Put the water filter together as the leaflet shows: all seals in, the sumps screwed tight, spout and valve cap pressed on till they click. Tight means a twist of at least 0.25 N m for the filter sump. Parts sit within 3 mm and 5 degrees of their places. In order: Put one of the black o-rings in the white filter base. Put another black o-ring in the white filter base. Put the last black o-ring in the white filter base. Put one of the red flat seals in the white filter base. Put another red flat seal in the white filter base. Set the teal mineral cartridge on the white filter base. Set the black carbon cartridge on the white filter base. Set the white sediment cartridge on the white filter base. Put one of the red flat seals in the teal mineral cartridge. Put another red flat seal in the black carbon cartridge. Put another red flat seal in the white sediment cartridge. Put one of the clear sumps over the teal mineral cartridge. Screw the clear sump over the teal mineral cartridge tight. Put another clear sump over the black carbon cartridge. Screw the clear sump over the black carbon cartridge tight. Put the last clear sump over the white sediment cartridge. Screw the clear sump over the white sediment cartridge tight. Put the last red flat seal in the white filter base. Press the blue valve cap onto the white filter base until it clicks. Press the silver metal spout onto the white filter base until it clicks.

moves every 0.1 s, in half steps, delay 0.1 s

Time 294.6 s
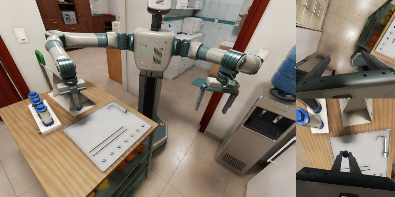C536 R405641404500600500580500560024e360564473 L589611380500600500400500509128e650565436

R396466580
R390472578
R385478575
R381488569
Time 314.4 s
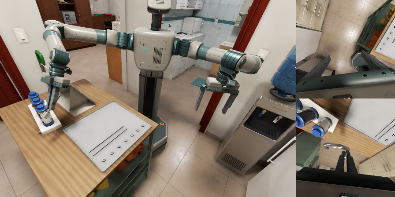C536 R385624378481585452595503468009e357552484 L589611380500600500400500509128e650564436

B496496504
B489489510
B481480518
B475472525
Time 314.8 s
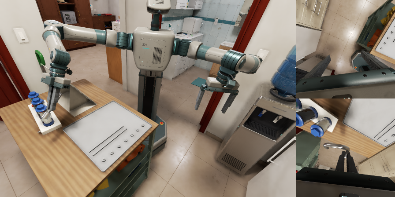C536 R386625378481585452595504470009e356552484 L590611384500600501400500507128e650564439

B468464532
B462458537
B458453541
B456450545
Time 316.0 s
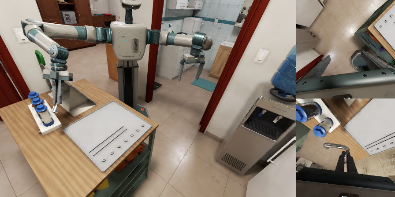C536 R388624390500585448600503504009e324552479 L578610466500600500404500473128e616564539

B483482517
B491490509
hold
hold
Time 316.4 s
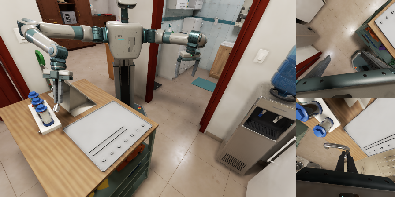C536 R388624391501585448600503507009e322552478 L575610473500600500405500470128e611564547

hold
hold
hold
hold
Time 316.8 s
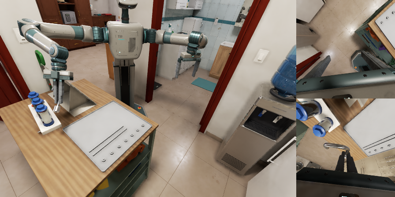C536 R389624391501585448600503507009e321552478 L576611472500600500405500470128e611564547

hold
hold
hold
hold
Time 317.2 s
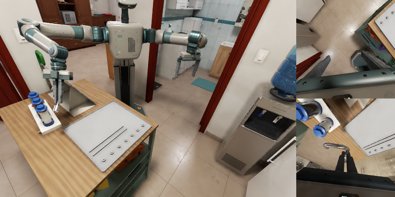C536 R388624391501585448600503507009e321552478 L576611472500600500405500470128e611564547

hold
R478490495505506498500
R454482486512512499500
R420476482520520496500
R399476485524524495500
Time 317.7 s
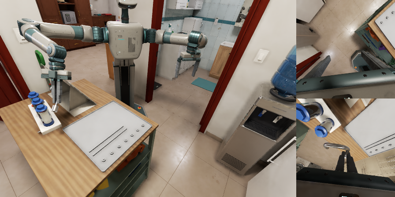C536 R384623389500587451600502503009e321552479 L576611473500600500405500470128e611564547

R382484495527528494500
R375492505528528495500e491498511
R374500516528528495500e491500511
R376506523529528493500e491502509
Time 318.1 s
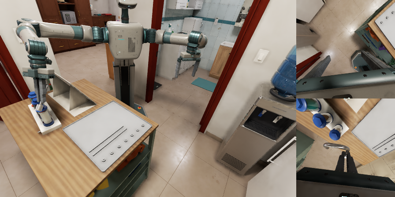C536 R367621388497593464599500490009e319552481 L576611472500600500405500470128e611564547

R377512530529528493500e491506509
R377514535530528492500
R380518542530528492500
R384524549530526492500
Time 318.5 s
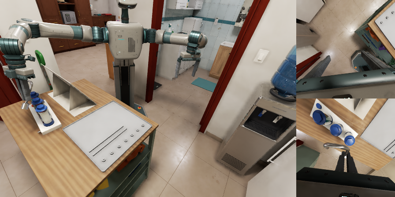C536 R345623392497598482596498473009e316553484 L576611472500600500405500470128e611564547

R390528554528526491500
R395532558529526489500
R398532566530526487500
R402534572530524487500
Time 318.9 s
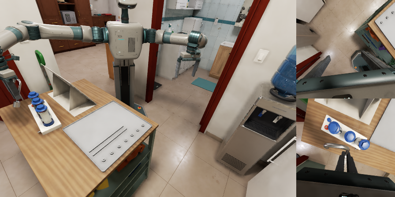C536 R326628400502600500591498458009e315556485 L576611472500600500405500470128e611564547

R409538580531524485500e503522493
R418542584529524485500e503520493
R427546588530522483500
R438550593529522480500
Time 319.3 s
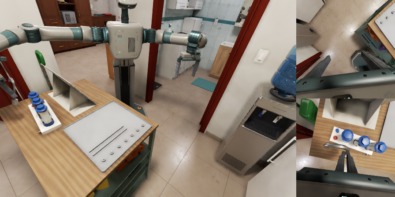C536 R309635412512598517584499445009e314560485 L575611472500600500405500470128e611564547

R459556600530520478500
R477556604528518477500
R499548594523514482500
R512536576517510486500
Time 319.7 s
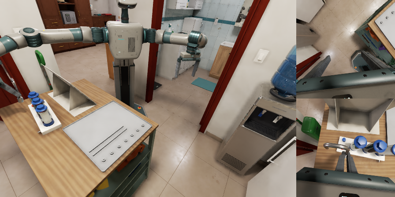C536 R301645428527591531576499435009e313567486 L575611472500600500405500470128e611564547

R518524548
R513518524
R508516506501500498500
R504516502
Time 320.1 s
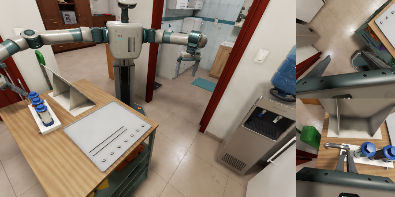C536 R302651438534587537573500432009e310571490 L576611473500600500405500470128e611564547

R502514501
R501508503
R503502503
hold
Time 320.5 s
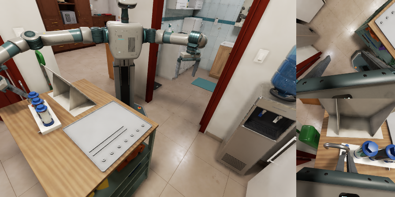C536 R302654438535586537573500432009e311572489 L575611472500600500405500470128e611564547

hold
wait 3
R503496503
hold
hold
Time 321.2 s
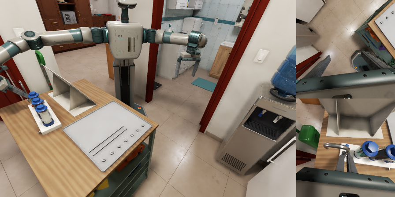C536 R303654438535586537573500432009e310572489 L575611472500600500405500470128e611564547

hold
R508498506
R513502506500502500500
R513506506
R508508506
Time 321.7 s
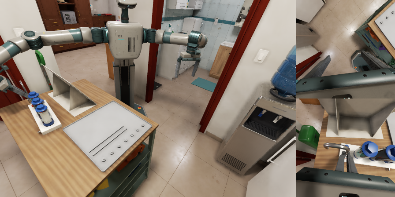C536 R304654438535586537573500432009e310572490 L575611472500600500405500470128e611564547

R504510506
R503512503
R501516503
R502520501
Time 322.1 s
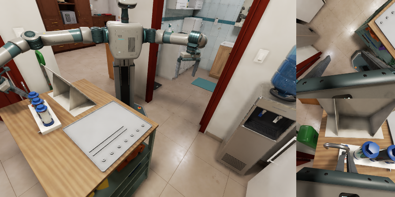C536 R305656438535586537573500431009e310572490 L575611472500600500405500470128e611564547

R504522502
R505522504
R504518506
R503514508
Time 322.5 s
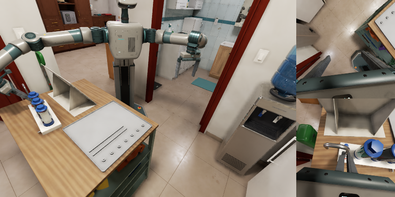C536 R305661438535586537573500431009e311574489 L575611472500600500405500470128e611564547

R505512509
R505510509
hold
hold
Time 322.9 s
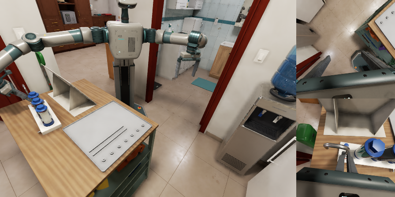C536 R304661438535586536573499431009e311575488 L576611473500600500405500470128e611564547

R505512509
R507514510
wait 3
R506508507
R505500504
R505498502
R505494502
hold
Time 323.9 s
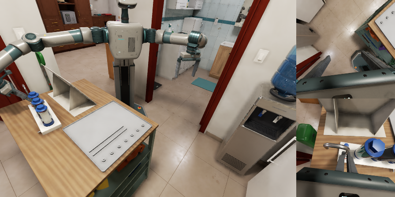C536 R304661438535586537573500431009e311575488 L575611472500600500405500470128e611564547

hold
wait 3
R506494501
hold
hold
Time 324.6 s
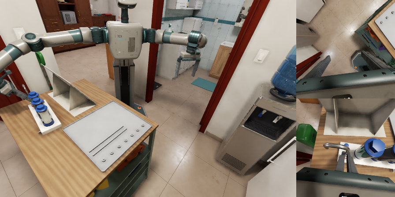C536 R304661438535586537573500431009e311575489 L575610472500600500405500470128e611564547

R507494499500500500525
hold
hold
hold
R498498504499500502500
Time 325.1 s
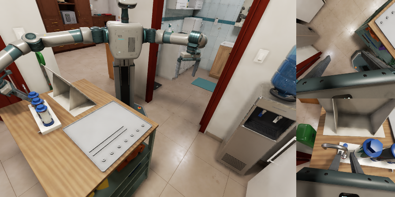C536 R306661437535586537573500431034e311575488 L576611473500600500405500470128e611564547

R493492497496500505500
R486484487491500509500
R473470472484500515505
R460456462478500521515
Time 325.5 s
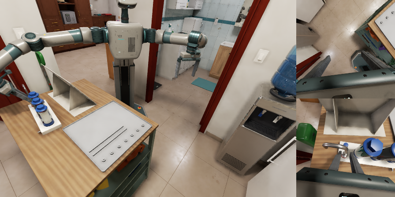C536 R304660436532588534573500431034e310573490 L575611472500600500405500470128e611564547

R452430456475500522500
R448408455474500523512
R451394454477500522500
R454396457479502523507
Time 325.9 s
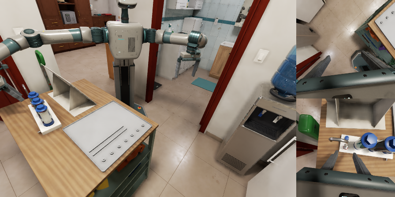C536 R295648428521596521573499431061e306568495 L575611473500600500405500470128e611564547

R461408460480500520500
R466422469484500515500
R475444478489500510500
R484462486494500508500e508480493
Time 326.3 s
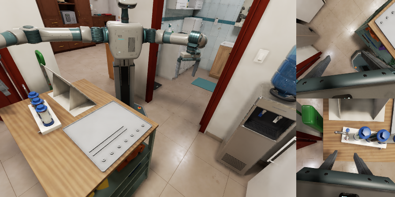C536 R288633421510599510573499431068e306564496 L576611472500600500405500470128e611564547

R494480493e507486494
R498488499498500504505
hold
R501496503500500500497
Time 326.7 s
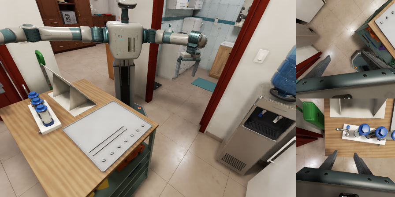C536 R287630419507599508573500431073e306563496 L576611472500600500405500470128e611564547

R501498503
hold
hold
hold
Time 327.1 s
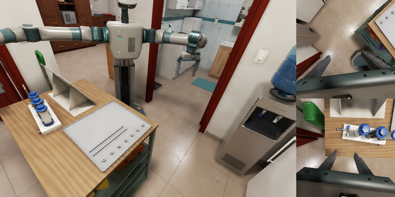C536 R287630419508599508573500431070e306563496 L575611472500600500405500470128e611564547

hold
hold
hold
hold
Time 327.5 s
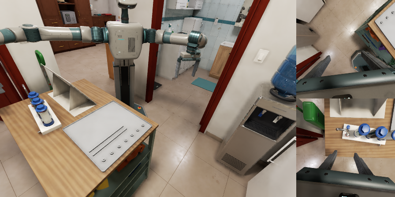C536 R287630419508599508573500431070e306563496 L575611472500600500405500470128e611564547

hold
hold
hold
hold
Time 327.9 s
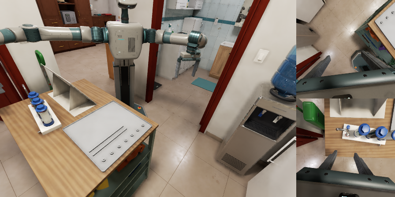C536 R287630419508599508573500431070e306563496 L575611472500600500405500470128e611564547

done
